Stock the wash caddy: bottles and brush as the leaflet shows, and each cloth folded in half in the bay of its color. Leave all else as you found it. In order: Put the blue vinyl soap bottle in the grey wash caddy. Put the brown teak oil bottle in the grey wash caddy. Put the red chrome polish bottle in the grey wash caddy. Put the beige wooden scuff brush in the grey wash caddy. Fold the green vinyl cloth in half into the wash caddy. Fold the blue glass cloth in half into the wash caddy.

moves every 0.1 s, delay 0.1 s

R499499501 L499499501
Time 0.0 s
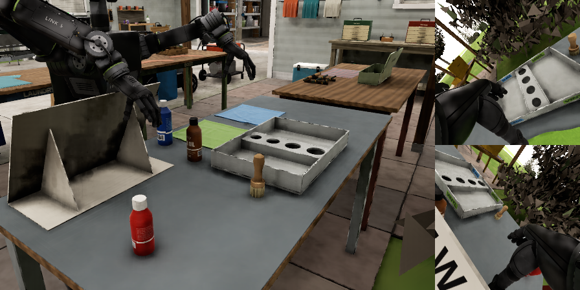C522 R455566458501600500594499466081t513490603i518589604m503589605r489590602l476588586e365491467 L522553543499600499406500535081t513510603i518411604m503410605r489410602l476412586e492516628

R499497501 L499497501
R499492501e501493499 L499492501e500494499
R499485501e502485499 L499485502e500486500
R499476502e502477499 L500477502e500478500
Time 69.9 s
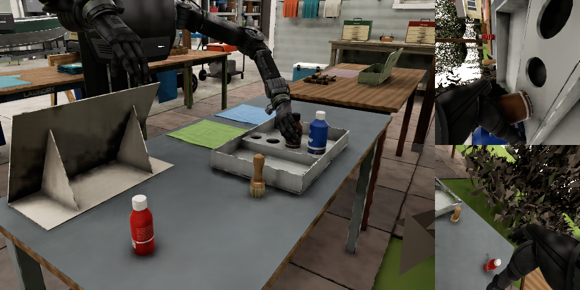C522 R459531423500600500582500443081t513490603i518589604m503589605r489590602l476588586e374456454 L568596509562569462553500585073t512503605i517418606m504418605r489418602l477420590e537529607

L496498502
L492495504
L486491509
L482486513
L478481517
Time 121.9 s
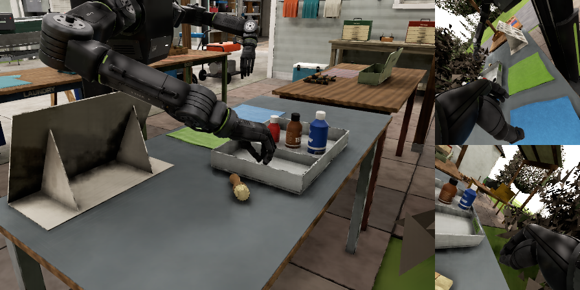C522 R530577429532594514593466513000t512534605i518544606m503545605r489542602l477545591e427515427 L534565629499600500522500598060t513497604i517424605m503424605r489424602l477422591e475505679

R504485526491491494500t501508497i500495498m500498499
R505486527491491494500t501513495i499492497m500498498
R505487529491491494500t502517493i499490496m500497498
R505488531491492494500
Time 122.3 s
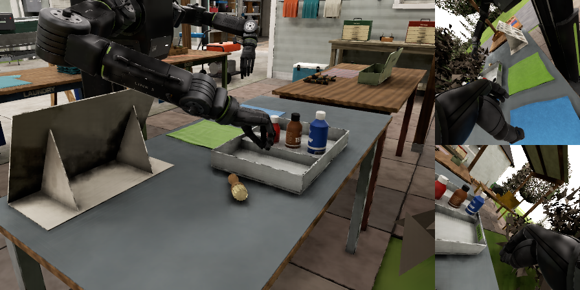C522 R531573437537593507589463526000t512538604i518543606m503543604r489542602l477544591e427513427 L534565629499600500522500598060t513497604i517424605m503424605r489424602l477422591e475505679

R504489533491492494500
R504491534491492495500
R504492534491491495500
R504492534490491495500
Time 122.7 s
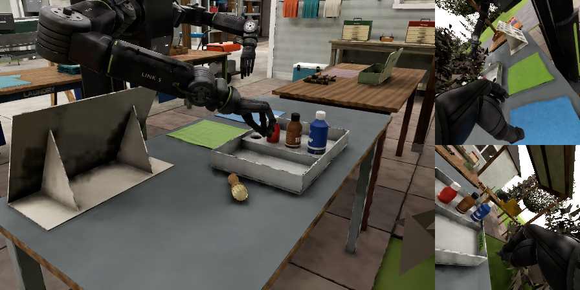C522 R533570447542591501584461538000t512539603i519543606m503544605r489542602l477544591e427513427 L534565629499600500522500598060t513497604i517424605m503424605r489424602l477422591e475505679

R504492534490491494500
R503492534490491494500
R503492532491492494500
R503493530491492494500
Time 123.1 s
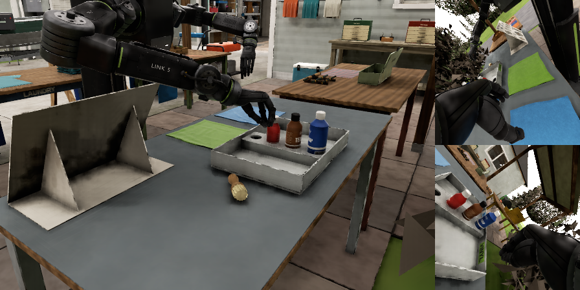C522 R535567458548588495577461550000t512539603i519543606m503544605r489542602l477544591e429515427 L534565629499600500522500598060t513497604i517424605m503424605r489424602l477422591e475505679

R503493529490492494500
R502494529490491494500
R501494528490491494500
R500495529491491495500
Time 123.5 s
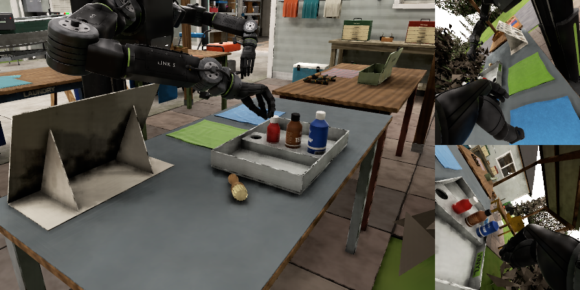C522 R536565466554584491570462560000t512539603i519543606m503544605r489542602l477544591e430518427 L534565629499600500522500598060t513497604i517424605m503424605r489424602l477422591e475505679

R500494528491492495500
R500495529491492495500
R500495529490492494500
R500496529490491494500
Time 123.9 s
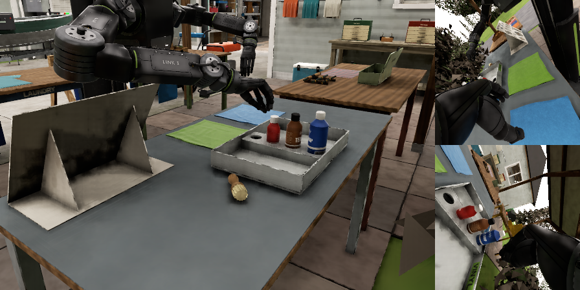C522 R537564475559579488562465570000t512539603i519543606m503544605r489542602l477544591e433521428 L534565629499600500522500598060t513497604i517424605m503424605r489424602l477422591e475505679

R500496529490491494500
R500496530491491494500e515511505
R501495531491492494500
R501494530491492495500
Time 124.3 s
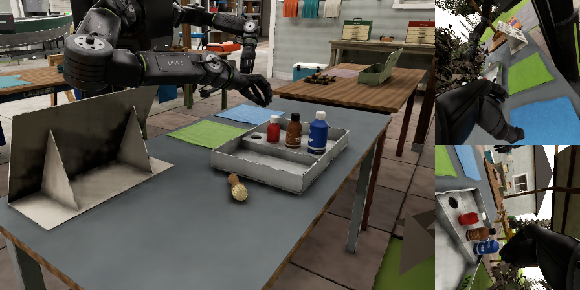C522 R537562485566574485552469580000t512539603i519543606m503544605r489542602l477544591e436526430 L534565629499600500522500598060t513497604i517424605m503424605r489424602l477422591e475505679

R500494530490492495500
R500494530490491495500
R499496531490491494500
R500496532491491494500
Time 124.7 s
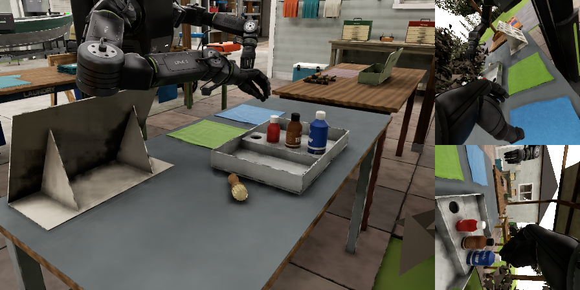C522 R538560495572568484543476587000t512539603i519543606m503544605r489542602l477544591e441530432 L534565629499600500522500598060t513497604i517424605m503424605r489424602l477422591e475505679

R500497532491491494500
R500497532491492495500
R499498532490492495500
R498499532491492495500
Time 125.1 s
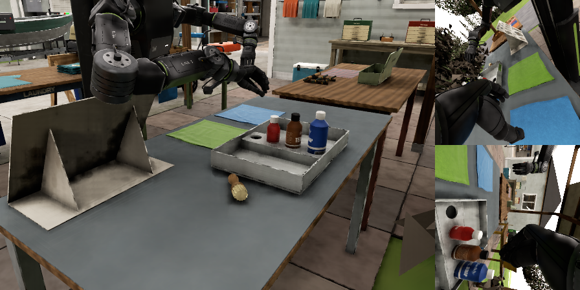C522 R538559507578561484531484594000t512539603i519543606m503544605r489542602l477544591e449535436 L534565629499600500522500598060t513497604i517424605m503424605r489424602l477422591e475505679

R498500529492492495500
R498501524493494496500
R499501517495495497500
R499501511497497498500
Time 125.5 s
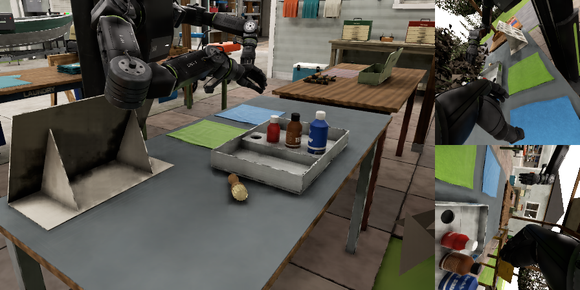C522 R538559516582555485524491597000t512539603i519543606m503544605r489542602l477544591e454539439 L534565629499600500522500598060t513497604i517424605m503424605r489424602l477422591e475505679

R499500505
hold
hold
hold
hold
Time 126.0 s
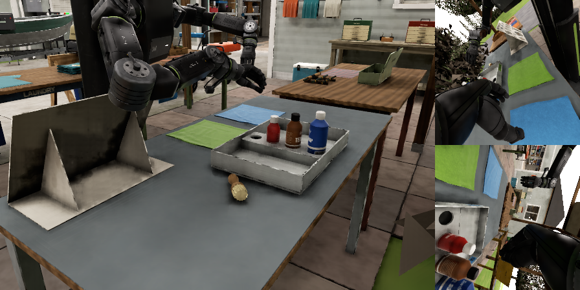C522 R538560517583554486522492597000t512539603i519543606m503544605r489542602l477544591e455540440 L534565629499600500522500598060t513497604i517424605m503424605r489424602l477422591e475505679

hold
hold
R498500499
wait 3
R498496497t502509496i498493497m501498499
R496492494500500501500t502510496i498492497
R493483487501501503500t502506498i499495498m500499500r500501500l500502500
R490475481502501505500t502499500i500499499m500501500r500503500l500503500
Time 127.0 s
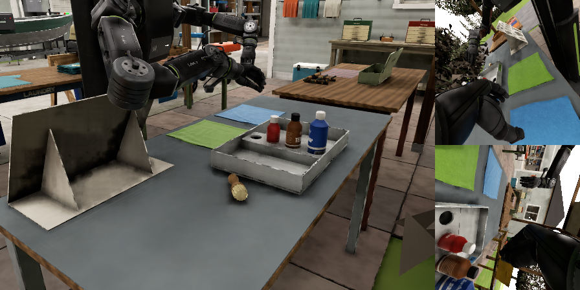C522 R537558515582555486522492597000t511538604i518544606m504544605r489543602l477544591e454538438 L534565629499600500522500598060t513497604i517424605m503424605r489424602l477422591e475505679

R488467474502502507500t501491501i500508501m500506501r500508500l500506500
R486462468503502508500t501495500i500502499m500502500r500503500l500503500
R485460463503503509500t501491500i500506499m500506500r500506500l500506500
R484461460503503510500t500497500i500501499m500501500r500501500l500502500
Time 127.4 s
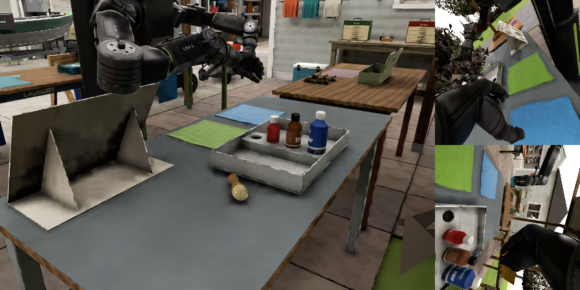C522 R534548508578561485525491597002t513532604i518547605m503548605r489548602l477549591e451529434 L534565629499600500522500598060t513497604i517424605m503424605r489424602l477422591e475505679

R483464459503503510500t500493500i500507500m500506500r500506500l500507500
R483467458504503510500t500497500i500503500m500503500r500503500l500504500
R483470458504503510500t500493500i500507500m500507500r500507500l500507500
R483473457504503511500t500497500i500502500m500503500r500503500l500502500
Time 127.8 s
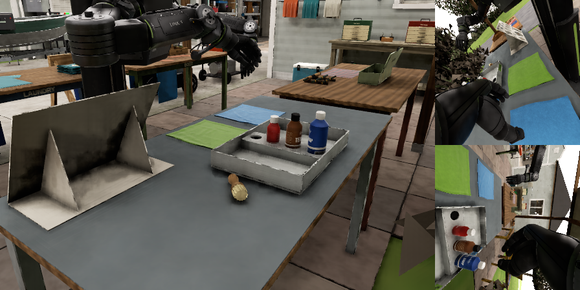C522 R528536493569571485529491595016t513525604i518554605m503554605r489554602l477556591e438512427 L534565629499600500522500598060t513497604i517424605m503424605r489424602l477422591e475505679

R483475456504503511500t500493500i500507500m500506500r500507500l500506500
R482477454504503512500t500497500i500503500m500502500r500503500l500503500
R482479453504503512500t500493500i500507500m500507500r500506500l500507500
R481481453504503512500t500497500i500502500m500503500r500502500l500502500
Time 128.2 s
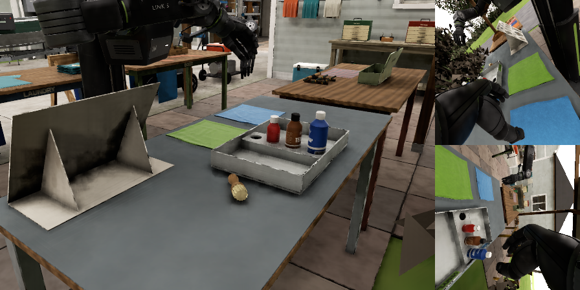C522 R523529480560579486533491594026t513520604i518559605m503558605r489559602l477561591e429506426 L534565629499600500522500598060t513497604i517424605m503424605r489424602l477422591e475505679

R482484457504503511500t500494500i500505500m500506500r500505500l500505500
R484487464504503509500t500497500i500502500m500502500r500502500l500502500
R487492473503502507500t500496500i500504500m500503500r500504500l500504500
R491495482m500502500
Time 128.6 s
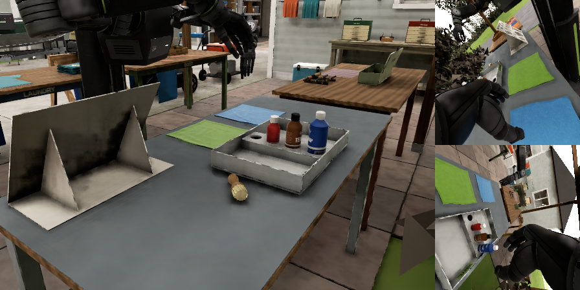C522 R517524466549586489538491592037t512514604i518564605m503564605r489564602l477566592e420500427 L534565629499600500522500598060t513497604i517424605m503424605r489424602l477422591e476505679

R495497490
hold
hold
R499500499500500501500
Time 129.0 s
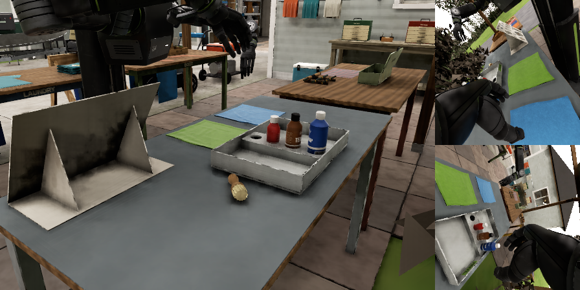C522 R516524463547587489538491592040t512513604i518566605m503566605r489566602l477568592e418500427 L534565629499600500522500598060t513497604i517424605m503424605r489424602l477422591e476505679

hold
hold
hold
B500500497
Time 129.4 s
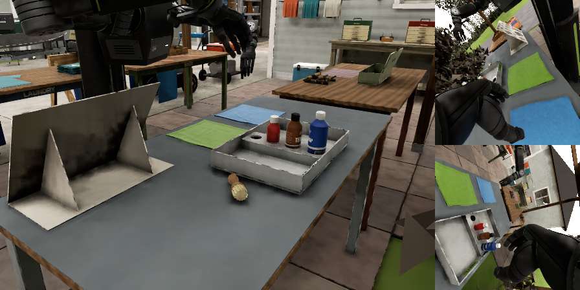C522 R516524463547588489538491592040t512513604i518566605m503566605r489566602l477568592e419500427 L534565629499600500522500598060t513497604i517424605m503424605r489424602l477422591e476505679

B500499487
B501498473
B502497459
B502497446
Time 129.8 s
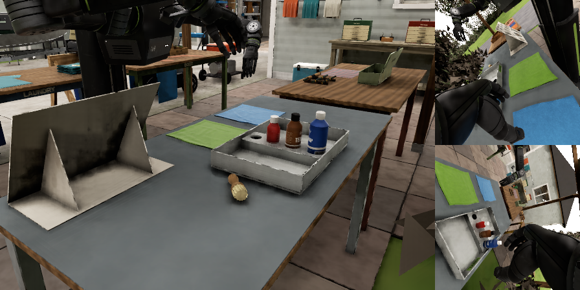C522 R511524458546588487542492590040t512513604i518566605m503566605r489566602l477568592e414500427 L537565623499600500527500596060t513497604i517424605m503424605r489424602l477422591e480505677

R499500499 B502496436
B502495428
B503495423
B503495420
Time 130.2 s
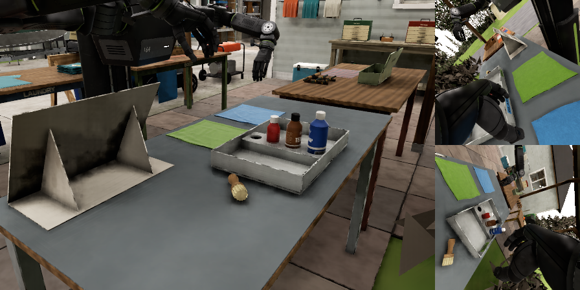C522 R492524442543588478558491581040t512513604i518566605m503566605r489566602l477568592e392500429 L548565599499600500544500590060t513497604i517424605m503424605r489424602l477422591e500505664

B503495421
B502495426
B502495433
B502496443
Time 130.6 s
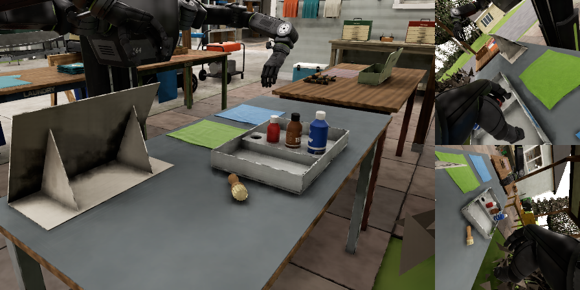C522 R463524427537588469576491565040t512513604i518566605m503566605r489566602l477568592e360500439 L554565566499600501564500577060t513497604i517424605m503424605r489424602l477422591e526505637

B502497454
B501498468
B501499483
hold
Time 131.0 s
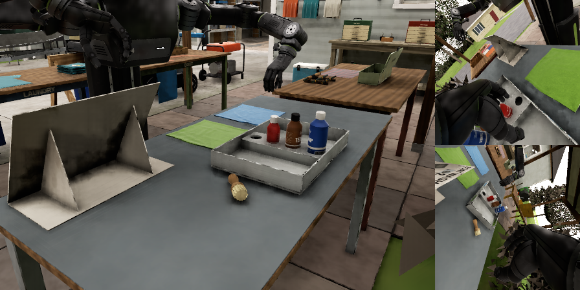C522 R449524422533588465582491557040t512513604i518566605m503566605r489566602l477568592e348500445 L555564551499600501572500570060t513497604i517424605m503424605r489424602l477422591e534505626

hold
hold
hold
hold
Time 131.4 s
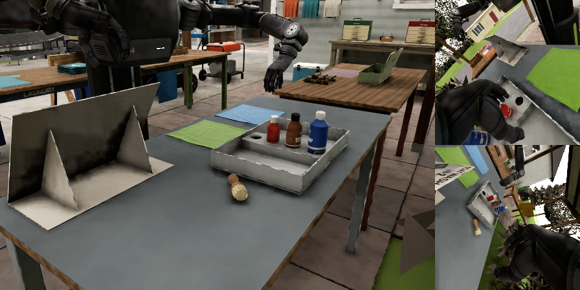C522 R450524423533588465582491557040t512513604i518566605m503566605r489566602l477568592e349500445 L555565552499600501572500570060t513497604i517424605m503424605r489424602l477422591e534505626

L497498497499501499500
L494496493497502499500
L488492484495505497500
L482489476492507496500t500501500r500499500
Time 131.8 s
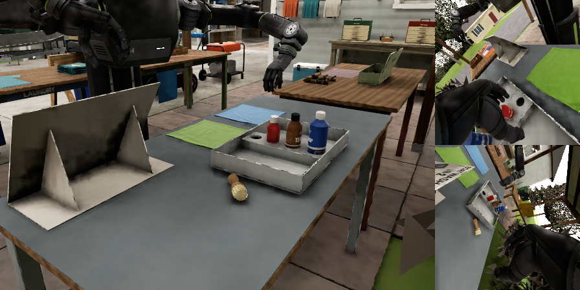C522 R450524422533588465582491557040t512513604i518566605m503566605r489566602l477568592e349500445 L554564550500600498573501568060t513497604i517424605m503424605r489424602l477422591e534505625

L477486467490510495500
L475485462488511495500i500499500m500499500l500499500
L474487459488512494500
L475490459488512494500t500501500
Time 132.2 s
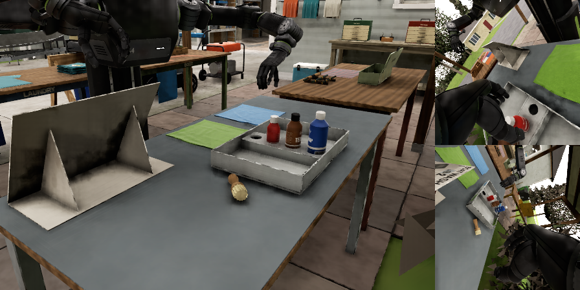C522 R450524422533588465582491557040t512513604i518566605m503566605r489566602l477568592e349500445 L546559537506599486581503559062t513498604i517423605m503423605r489423602l477421590e536507622

L476493459488511495500
L476495458488511495500r500499500
L476496457488510495500
L475496457489510495500
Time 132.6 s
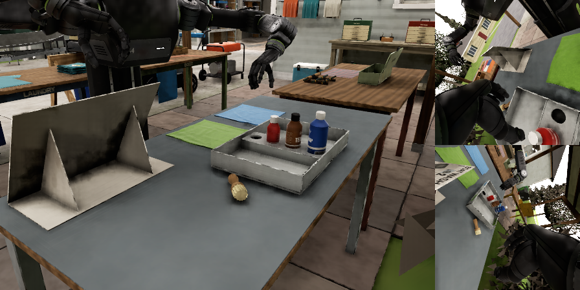C522 R450524422533588465582491557040t512513604i518566605m503566605r489566602l477568592e349500445 L540558525509596475587505549063t513498604i517423605m503423605r489422602l477421590e539510618

L477497457489509495500
L478498458490509496500i500499500m500499500e512514469
L480499457490508496500e512512464
L480499457491508496500e511512463
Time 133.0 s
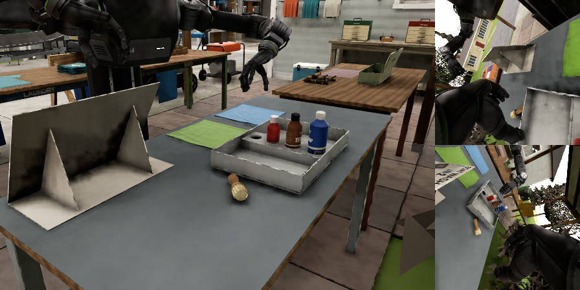C522 R450524422533588465582491557040t512513604i518566605m503566605r489566602l477568592e349500445 L533557510511592463592505539063t513498604i517423605m503423605r489422602l477421590e543515608

L481501456492507496500
L482502456492507496500
L484506454493507497500
L485510452493507497500
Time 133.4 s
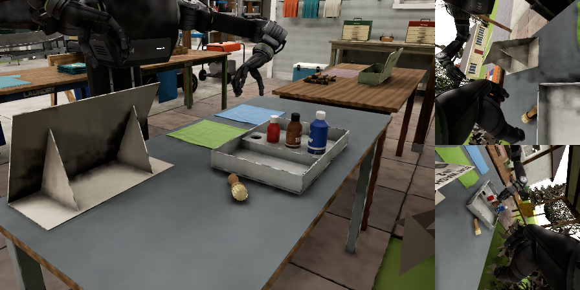C522 R450524422533588465582491557040t512513604i518566605m503566605r489566602l477568592e349500445 L527557495511588454595504531063t513498604i517422605m503422605r489422602l477421590e547520595

L486514451493506497500
L486517451493506496500
L486520451493506496500
L486523452493505496500
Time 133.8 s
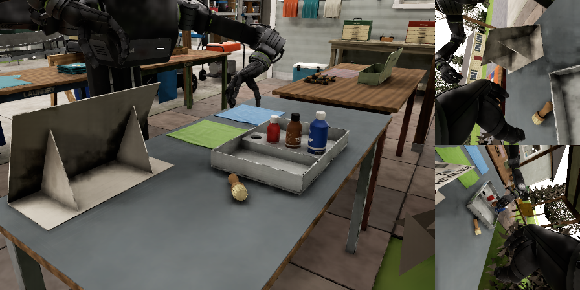C522 R450524422533588465582491557040t512513604i518566605m503566605r489566602l477568592e349500445 L523562478510584447597502523063t513498604i517422605m503422605r489422602l477421590e547526580

L489526454494505497500e489517456
L493529457494504497500e487517459
L496530460495504498500e485517462
L497531464496503498500e484517465
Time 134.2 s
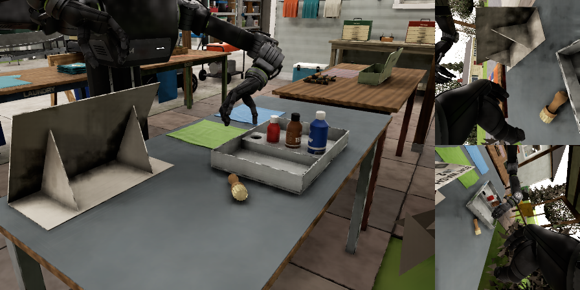C522 R449524422533588465582491557040t512513604i518566605m503566605r489566602l477568592e348500445 L519571460510580440599500516063t513498604i517422605m503422605r489422602l477421590e543533562

L497531470e483516469
L497532475498501499500e483515473
L498536480
L498540484
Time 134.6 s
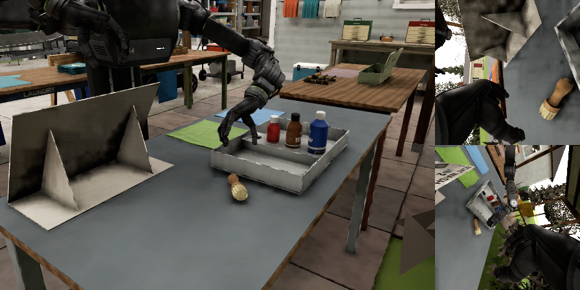C522 R449524422533588465582491557040t512513604i518566605m503566605r489566602l477568592e348500445 L518582450509578438599500514063t513498604i517422605m503422605r489422602l477421590e538538552

L499540489
L499537493
L499529497
L499520499
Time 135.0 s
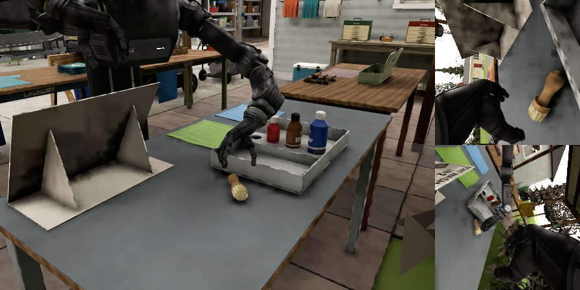C522 R449524422533588465582491557040t512513604i518566605m503566605r489566602l477568592e348500445 L518593447509578438599500514063t513498604i517422605m503422605r489422602l477421590e533543548

L499510500
hold
hold
hold
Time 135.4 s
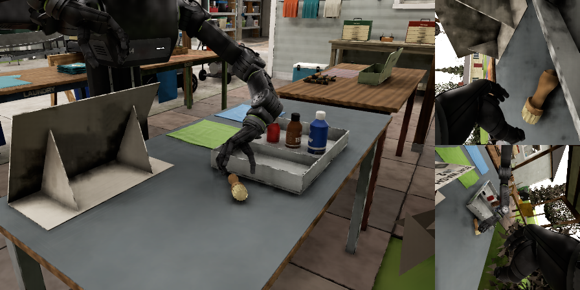C522 R449524422533588465582491557040t512513604i518566605m503566605r489566602l477568592e348500445 L518597446509578438599500514063t513498604i517422605m503422605r489422602l477421590e531545547

hold
hold
L501499502
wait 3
L500502501
L501505501
L500510501
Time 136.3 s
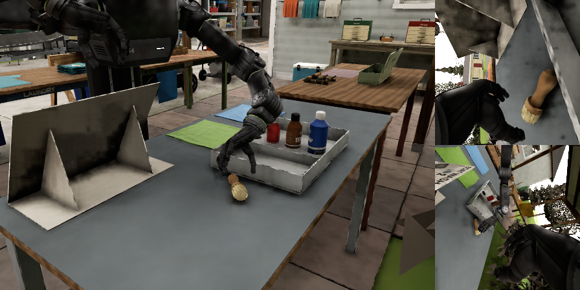C522 R449524422533588465582491557040t512513604i518566605m503566605r489566602l477568592e348500445 L518597446509578438599500515063t513498604i517422605m503422605r489422602l477421590e530545546

L499513501i500501500m500501500r500501500
L498518501
L498521501t500498500i500502500r500502500l500502501
L499523501m500502500
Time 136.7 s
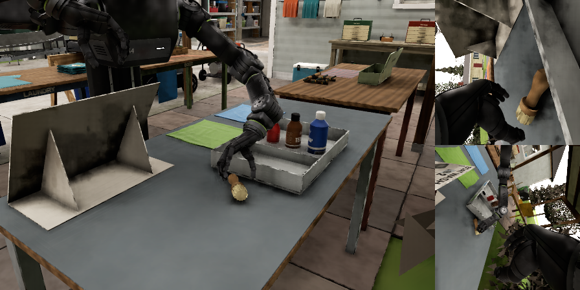C522 R449524422533588465582491557040t512513604i518566605m503566605r489566602l477568592e348500445 L518602446509578438599500514063t513498604i517423605m503423605r489423602l477421590e528548545

L500522502t500496500i500504500m500503500r500503500l500502501
L499520502t500495500m500502500r500503500l500502501
L499517503t500487500i500508500m500503500r500503500l500503501
L499512502t500498500i500502500m500501500r500502500
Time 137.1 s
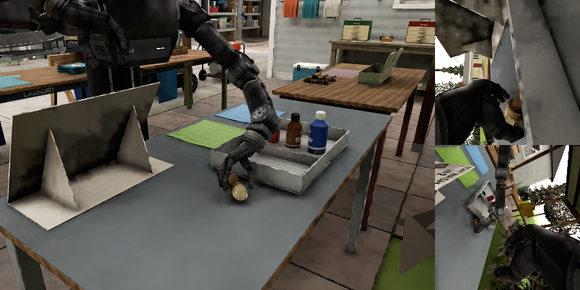C522 R449524422533588465582491557040t512513604i518566605m503566605r489566602l477568592e348500445 L518609446509578438599500514056t513495604i517427605m503426605r489426602l477424591e525550544

L500508502t500502500m500502500
hold
hold
hold
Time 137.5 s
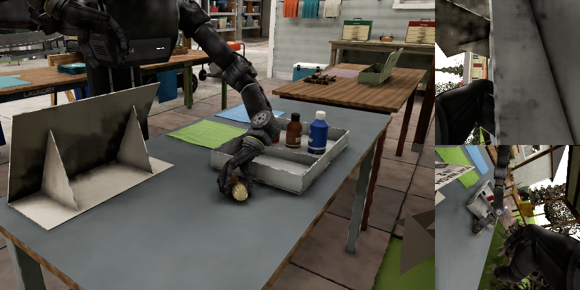C522 R449524422533588465582491557040t512513604i518566605m503566605r489566602l477568592e348500445 L518612446509578438599500514052t513493604i517429605m504428605r489427602l477426592e523551543

Lt500497500i500503500m500503500r500503500l500501500
Lt500496500m500501500r500504500l500504500
Lt501486499i500507500m500503500
Lt500498500i500501500m500500501
Lt500491499i500505500m500504500r500504500l500503500
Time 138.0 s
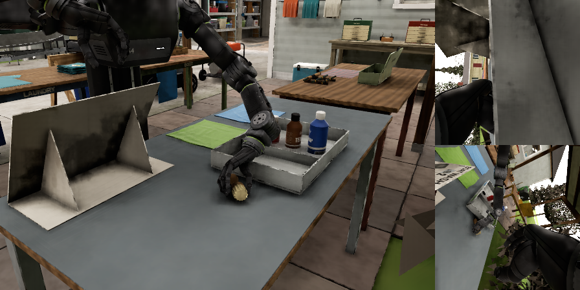C522 R449524422533588465582491557040t512513604i518566605m503566605r489566602l477568592e348500445 L518612446509578438599500515039t513484604i517434605m504430605r489431602l477430592e523551543

Lt499502500i500501500m500502500r500502500l500501500
Lt499499500i500504500m500505500r500505500l500503500
Lm500505500r500504500l500503500
Lm500505500l500503500
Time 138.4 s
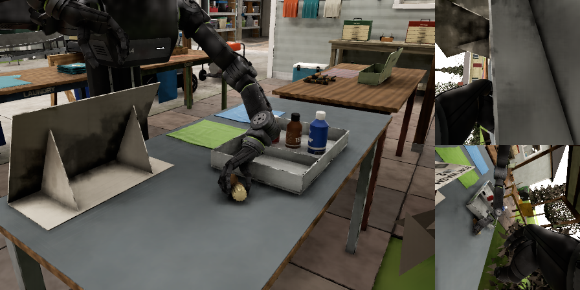C522 R449524422533588465582491557040t512513604i518566605m503566605r489566602l477568592e348500445 L518612446509578438599500515035t512484604i517437605m504435605r489436602l477434592e523551543

Lt501495500i500502500m500501500r500502500l500503500
Lt501485497i500507499m500502499r500504500l500505500
Lt501486497i500506499
Lt500490498m500503499r500503499
